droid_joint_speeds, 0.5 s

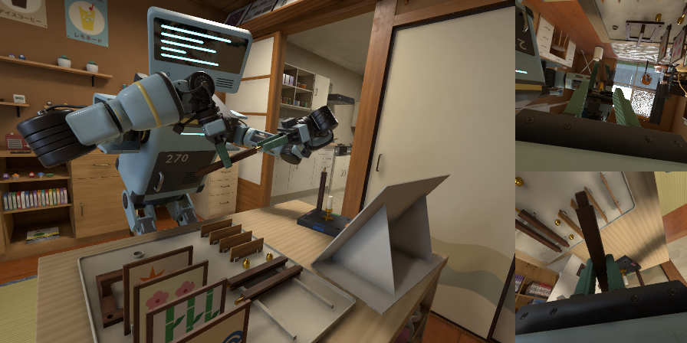R joints 115 39 -59 120 91 -92 18, 462 -98 248, 20 37 -91, -88 48 0, 17. L joints 109 20 -53 76 128 -87 -59, 515 -3 302, -44 -79 -42, 87 -49 0, 40. Torso joints 327. Base. Camera 957 -531 360, -64 74 -19, 74 67 9

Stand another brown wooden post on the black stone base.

[0.00, 0.00, 0.00, 0.00, 0.00, 0.00, 0.00, 1.00, -0.11, -0.06, -0.04, 0.18, -0.10, 0.20, 0.08, 0.63, 0.000, 0.000, 0.000, 0.000]
